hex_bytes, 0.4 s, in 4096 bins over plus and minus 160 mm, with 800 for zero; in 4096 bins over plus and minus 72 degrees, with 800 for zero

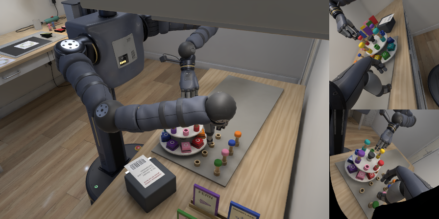R 121 533 605, 0 100 5, 17 -5 98, 31, tips 15 24 124, 23 69 126, 6 69 125, -10 40 66, -21 39 59. L 64 604 908, 0 100 0, -1 0 100, 41, tips 16 -19 124, 23 -74 125, 6 -75 125, -10 -41 66, -22 -38 59. Base. Camera 1479, -2 58 82, 100 4 0

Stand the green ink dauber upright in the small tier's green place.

69C68B9F28077F67CAADC800800800800800800800800800800800800800800800800800800800800800932800800800800800800800800800800800800800800800800800800
